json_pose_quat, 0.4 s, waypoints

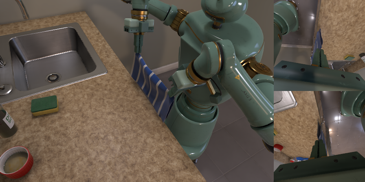R 470 -76 174, 17 33 -93, -99 3 -17, 2. L 476 184 174, 16 -35 -92, 98 -3 18, 2. Camera 803 480 638, -35 -57 -74, -88 47 6
{"right": {"position": [0.470, -0.076, 0.174], "rotation": [0.181, -0.695, 0.693, 0.060], "gripper": 0.002}, "left": {"position": [0.476, 0.184, 0.174], "rotation": [0.184, 0.714, 0.672, -0.064], "gripper": 0.002}}

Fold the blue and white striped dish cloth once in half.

{"right": {"position": [0.498, -0.076, 0.145], "rotation": [0.150, -0.692, 0.700, 0.094], "gripper": 0.003}, "left": {"position": [0.507, 0.185, 0.147], "rotation": [0.148, 0.711, 0.680, -0.100], "gripper": 0.003}}
